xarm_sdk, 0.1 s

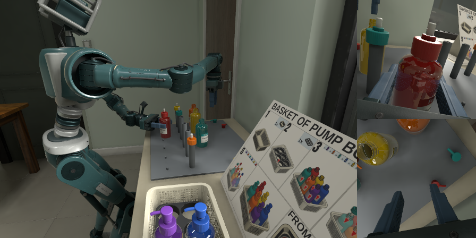R 568 -302 967, -1 0 -100, 85 53 -1, 40. L 339 -227 895, 51 -86 0, -86 -51 0, 53. Base. Camera -114 -1010 1241, 52 78 -34, 82 -57 -4
right.set_servo_cartesian([567.6, -301.5, 967.4, -179.7, -0.2, 122.2])
right.set_gripper_position(312)
left.set_servo_cartesian([338.8, -227.3, 895.0, 174.3, -89.8, -53.4])
left.set_gripper_position(407)
base.move(0.0, 0.0, 0.0)

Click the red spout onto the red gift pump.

right.set_servo_cartesian([579.8, -304.9, 962.4, -180.2, -0.1, 131.2])
left.set_servo_cartesian([338.8, -227.2, 895.1, 157.6, -89.9, -36.7])
left.set_gripper_position(332)
